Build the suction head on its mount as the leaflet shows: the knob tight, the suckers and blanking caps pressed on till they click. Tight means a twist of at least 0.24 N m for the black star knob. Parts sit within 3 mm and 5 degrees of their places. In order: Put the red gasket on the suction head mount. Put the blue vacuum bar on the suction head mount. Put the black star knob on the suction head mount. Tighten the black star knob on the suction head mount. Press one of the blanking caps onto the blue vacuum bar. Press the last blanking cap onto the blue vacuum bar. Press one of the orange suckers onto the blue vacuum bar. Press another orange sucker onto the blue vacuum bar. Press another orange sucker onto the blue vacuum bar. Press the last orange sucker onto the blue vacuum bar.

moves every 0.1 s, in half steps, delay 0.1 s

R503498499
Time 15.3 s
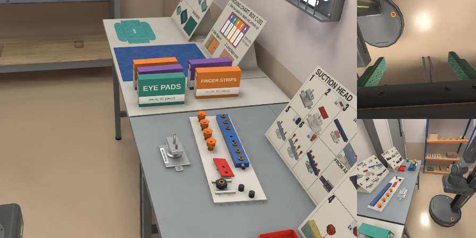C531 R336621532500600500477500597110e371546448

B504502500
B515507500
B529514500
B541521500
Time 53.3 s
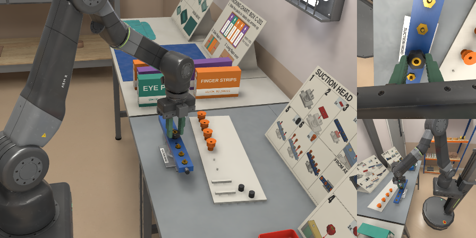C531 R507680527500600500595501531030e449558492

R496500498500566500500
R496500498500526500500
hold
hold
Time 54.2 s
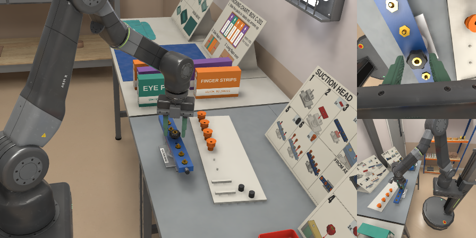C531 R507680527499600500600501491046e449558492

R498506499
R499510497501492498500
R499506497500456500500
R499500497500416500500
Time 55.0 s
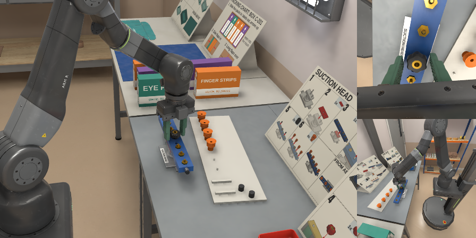C531 R507681528500600499574501567046e450559493

R499498497500392500500
R499498497502392501500
R499498497500392500500
R499498497500392500500
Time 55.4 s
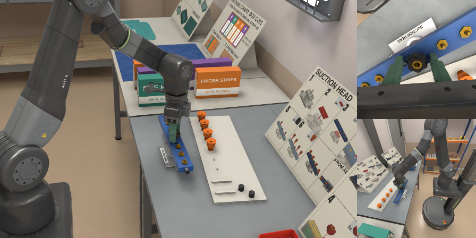C531 R507681528500600500513500599046e450559493

R498500499500392500500
R498498499500392500500
R498498499500392500500
R499498497500392500500
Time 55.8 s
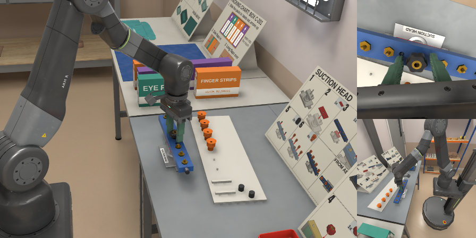C531 R507681528500600500430500571046e450559493

R499500497500392500500
R499500497500392500500
R498498499500392500500
R498498499500392500500
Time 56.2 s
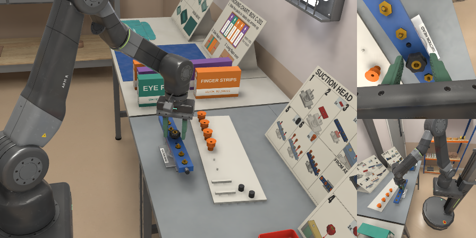C531 R507682527500600500400500498046e450559493

R497498497500392500500
R497498497500392500500
R499498497500394500500
R500498500500394500500
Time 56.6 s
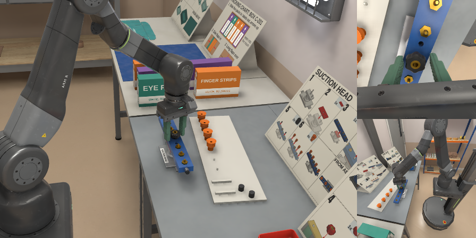C531 R507681527500600500432500427046e450559493

R498498499502392501500
R499498497502392501500
R499498497501392498500
R499500497501398498500
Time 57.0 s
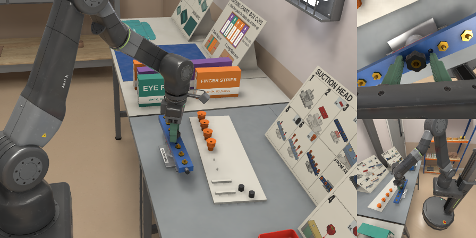C531 R507681527500600500505500400046e450559493

R496498498500436500500
hold
hold
R499500497500500500460
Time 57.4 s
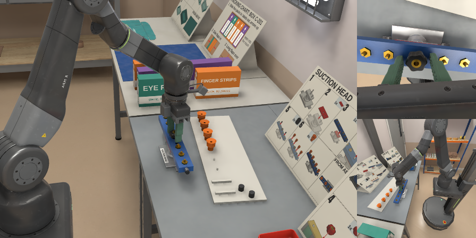C531 R507681527500600500542500409046e450559493

R499500497500500500460
R499498497500500500460
R498498499500500500467
R499498497500508500500
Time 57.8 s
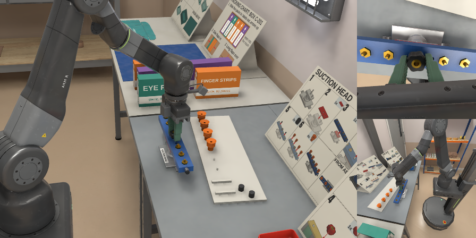C531 R507682527500600500543500410030e450559493

R499498497500544500500
R499498497501584498500
R499498497501604498500
R499498497500608500500
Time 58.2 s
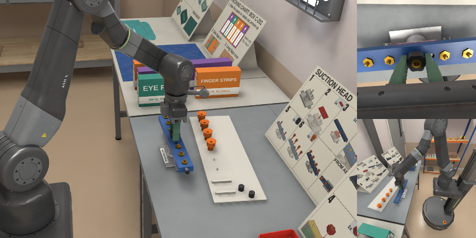C531 R507682528500600500512500401030e450559493

R500498496500608500500
R500498496500608500500
R500498496500608500500
R498498495500608500500
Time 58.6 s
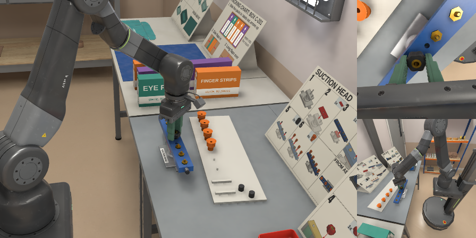C531 R507682528500600500437500422030e450559493

R498498495500608500500
R498498495500610500500
R498498495500610500500
R498496495498608499500
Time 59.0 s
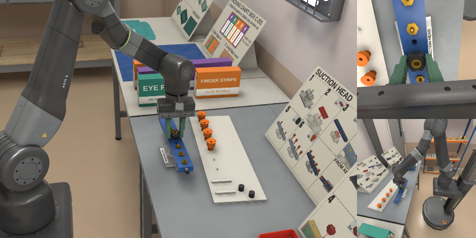C531 R507682528500600500400500503030e450559493

R496496494498608499500
R496498494500608500500
R496498494500608500500
R496496494498608499500
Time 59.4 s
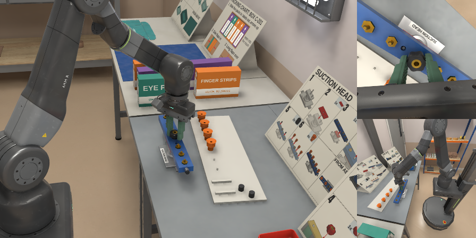C531 R508682528500600500433500574030e450559493

R494496493500608500500
R493496495500608500500
R493496495499608502500
R493496495499608502500
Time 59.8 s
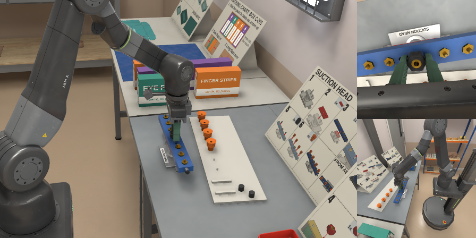C531 R508682528500600500506500600030e450559493

R494496498499608502500
R494496498500608500500
R494496498500608500500
R494496498499608502500
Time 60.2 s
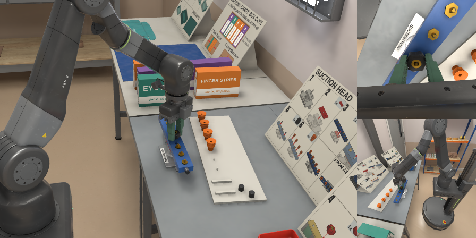C531 R508682527500600500570500572030e450559493

R496496498500608500500
R496496498500600500500
R496496500502564501500
hold
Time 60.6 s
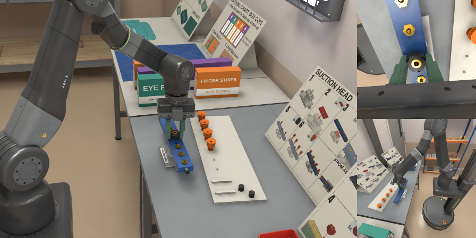C531 R507682527500600500600500496030e450559493

hold
hold
R496496498500500500516
hold
hold
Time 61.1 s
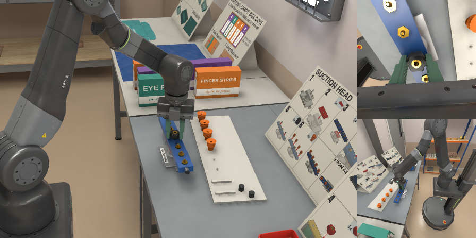C531 R507682527500600500600500491030e450559493

hold
hold
hold
R500500500500476500500
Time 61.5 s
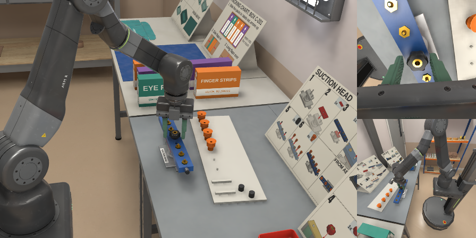C531 R507681527500600500600500491046e450559493

R498498499500432500500
R499498497500402500500
R499498497500394500500
R499498497500392500500
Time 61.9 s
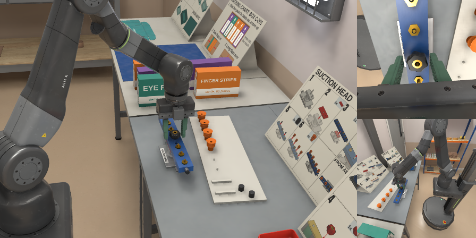C531 R507681527500600500591500542046e450559493

R498498499500392500500
R498498499500392500500
R499498497499392502500
R499498497499392502500
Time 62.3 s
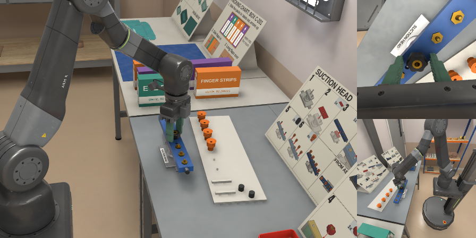C531 R507681528500600500532500595046e450559493

R499498497500392500500
R498498499500392500500
R498498499500392500500
R499500497500392500500
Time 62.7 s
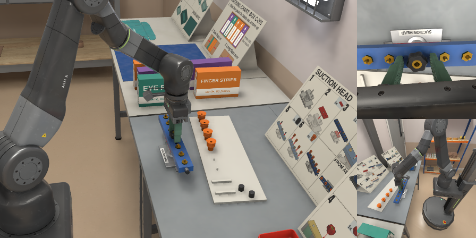C531 R507681528500600499463501593046e450559493

R497500497500392500500
R497498497500392500500
R498498499500392500500
R498498499500392500500
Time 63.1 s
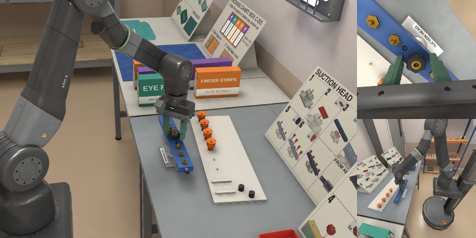C531 R507681527500600500407500538046e450559493

R499498497500392500500
R499498497500392500500
R499498497500392500500
R498500499500392500500
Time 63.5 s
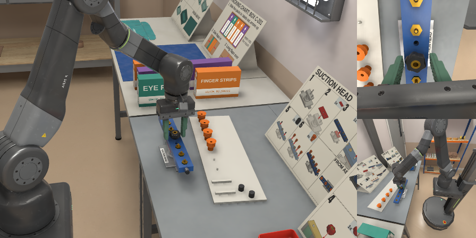C531 R507681527500600500413500450046e450559493

R498498499502392501500
R498498499502392501500
R499498497500394500500
R499498497501394498500
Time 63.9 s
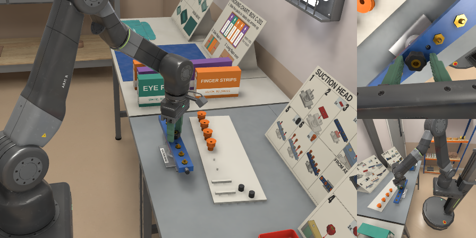C531 R507681528500600500476500403046e450559493

R499498497500392500500
R499498497500416500500
R498500499500458500500
hold
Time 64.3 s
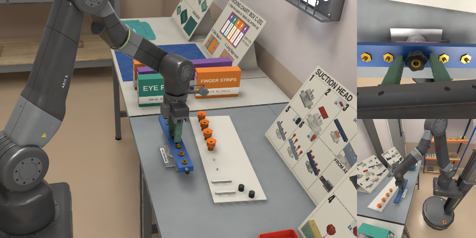C531 R507681527500600500541500409046e450559493

hold
R499498497500502500460
R499498497500500500460
R499498497500500500460
hold
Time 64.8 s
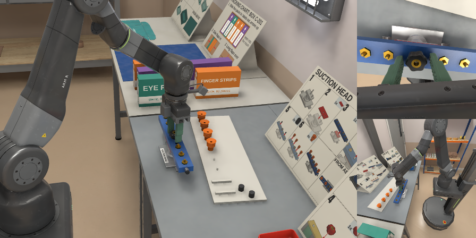C531 R507681527500600500543500410046e450559493

R498498499503500499460
R499498497503500499490
R499498497500524500490
R499498497500568500490
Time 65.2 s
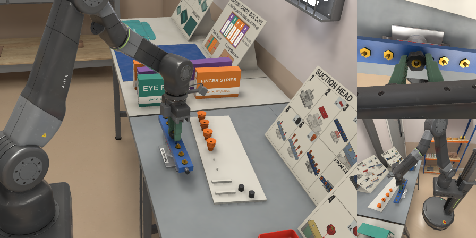C531 R507681527500600500541500409030e450559493

R499498497500598500500
R499498497500606500500
R499498497500608500500
R499498497500608500500
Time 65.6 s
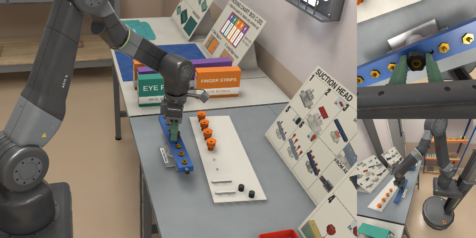C531 R507682528500600500482500402030e450559493

R500498496500608500500
R500498496500608500500
R498498495500608500500
R498498495500608500500
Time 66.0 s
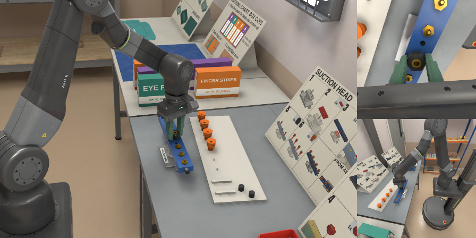C531 R507682528500600500416500445030e450559493

R498498495500608500500
R498498495500608500500
R498498495500608500500
R496498494500608500500
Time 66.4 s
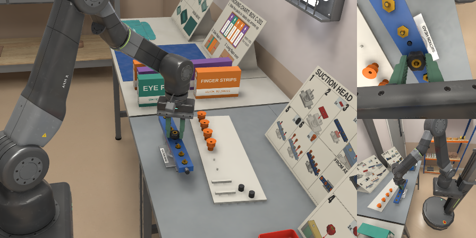C531 R507682528500600500405500532030e450559493

R496498494500608500500
R496498494500608500500
R495498496500608500500
R495498496500608500500
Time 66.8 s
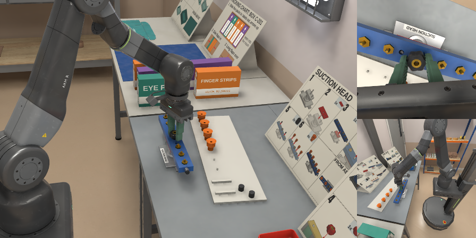C531 R508682528500600500457500590030e450559493

R495496496500608500500
R495496496500608500500
R495496496500608500500
R494496498500608500500
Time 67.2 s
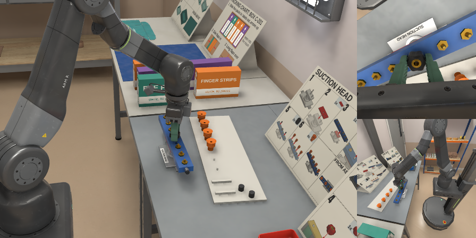C531 R508682528500600500536500593030e450559493

R494496498500608500500
R494496498499608502500
R494496498499608502500
R496496498500608500500
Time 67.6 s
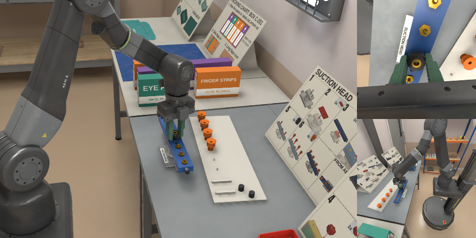C531 R507682527500600500592500539030e450559493

R496496498500584500500
R496496498500542500500
hold
hold
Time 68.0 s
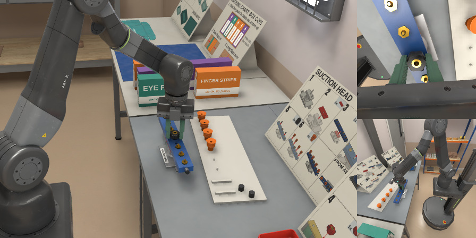C531 R507682527500600500600500491030e450559493

R498496499500498500516
hold
hold
hold
hold
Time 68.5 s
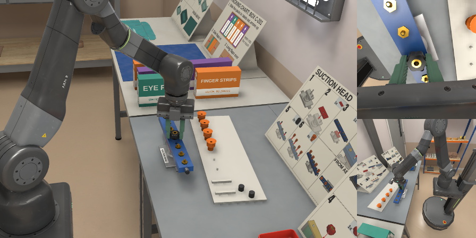C531 R507682527500600500600500492046e450559493

hold
R498500499500494500500
R496500498500456500500
R497498497500414500500
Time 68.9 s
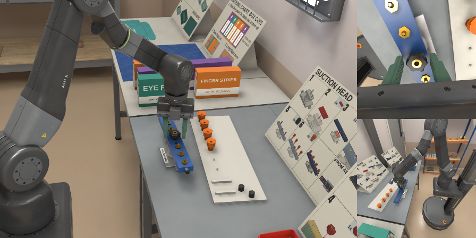C531 R507682528500600500600500497046e450559493

R499498497500396500500
R499498497500394500500
R499498497500392500500
R499498497500392500500
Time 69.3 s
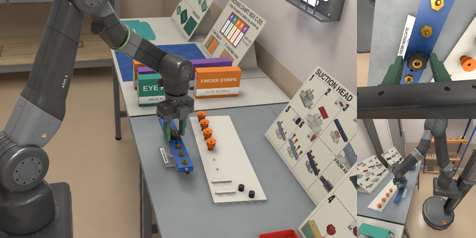C531 R507681527500600500567500574046e450559493

R498498499500392500500
R498498499500392500500
R498498499500392500500
R499500497500392500500
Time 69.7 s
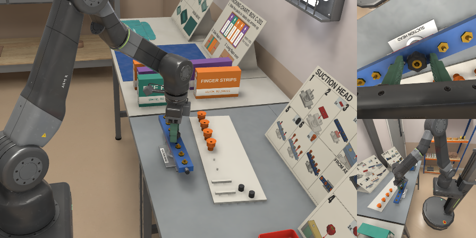C531 R507681528500600500493500600046e450559493

R499500497500392500500
R499498497500392500500
R499498497500392500500
R499498497500392500500
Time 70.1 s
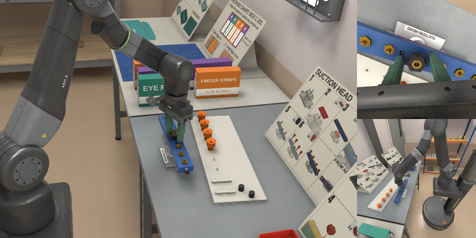C531 R507681527500600500423500564046e450559493

R498498499500392500500
R498498499500392500500
R499498497500392500500
R499498497500392500500
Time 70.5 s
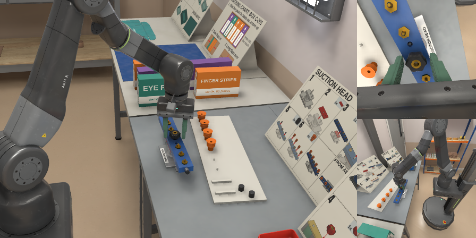C531 R507681528500600500401500488046e450559493

R498498499501392498500
R498498499501392498500
R497498497500392500500
R499498497500392500500
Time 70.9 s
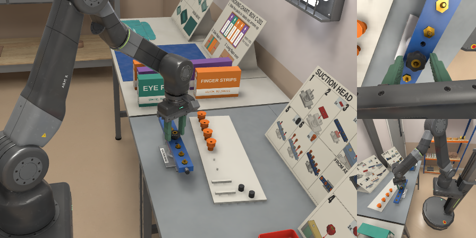C531 R507681527500600500440500420046e450559493

R499500497500394500500
R498500499500394500500
R498498499500392500500
R499498497500398500500
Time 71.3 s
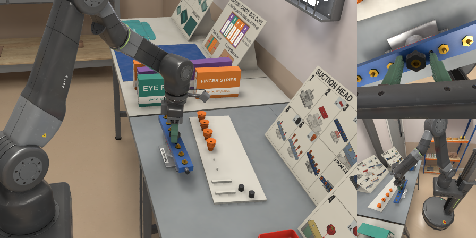C531 R507682528500600500515500401046e450559493

R499498497500436500500
hold
hold
R497498497503500499460
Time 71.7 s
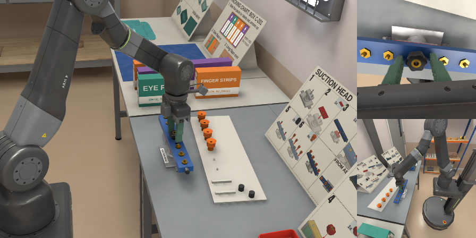C531 R507681527500600500542500409046e450559493

R497498497503500499460
R499498497500500500460
hold
hold
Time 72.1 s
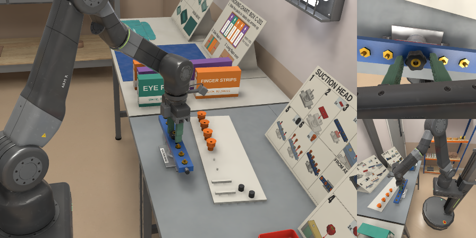C531 R507681527500600500543500410046e450559493

hold
hold
hold
R498498499500500500465
hold
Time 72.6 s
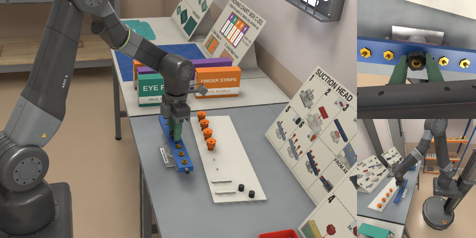C531 R507681528500600500543500410030e450559493

R499498497500508500500
R499498497500544500500
R499498497500584500500
R499498497500604500500
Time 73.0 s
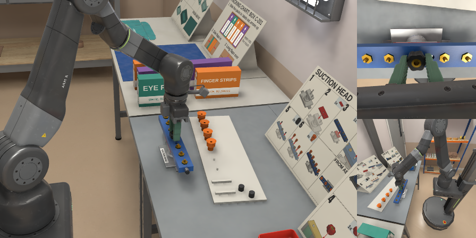C531 R507681528500600500522500402030e450559493

R499498497500608500500
R499498497500608500500
R500498496500608500500
R498498495500608500500
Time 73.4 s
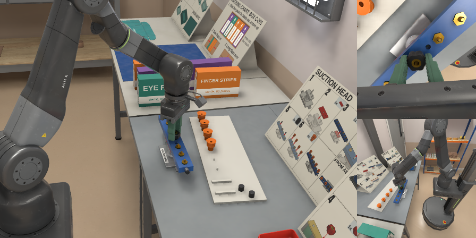C531 R507681528500600500437500423030e450559493

R498498495500608500500
R498498495500608500500
R498498495500608500500
R496498494500610500500
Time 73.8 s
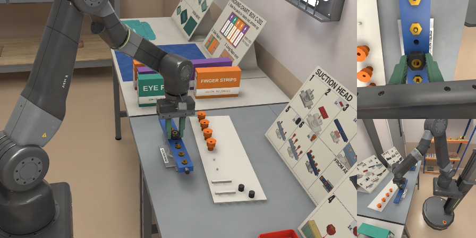C531 R507682528500600500402500482030e450559493

R496498494500610500500
R496498494500608500500
R496498494500608500500
R496498494500608500500
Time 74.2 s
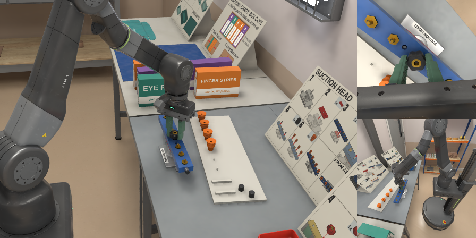C531 R507682528500600500426500567030e450559493

R496498494500608500500
R495498496500608500500
R493498495500608500500
R493498495500608500500
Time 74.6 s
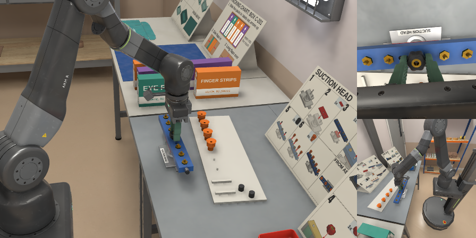C531 R508682528500600500486500599030e450559493

R495498496500608500500
R495498496500608500500
R495498496500608500500
R494498498500608500500
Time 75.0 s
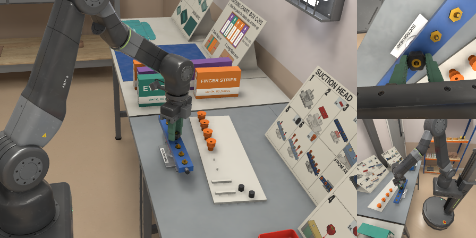C531 R508682528500600500570500572030e450559493

R494496498500608500500
R496496498500608500500
R496496498500600500500
R496496498500564500500
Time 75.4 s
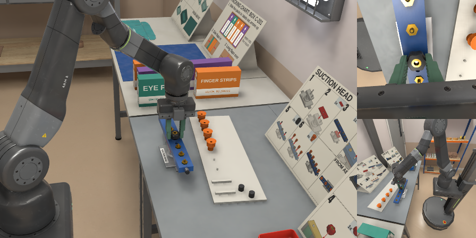C531 R507682527500600500600500502030e450559493

R496496498500524500500
hold
hold
R496496498500498500516
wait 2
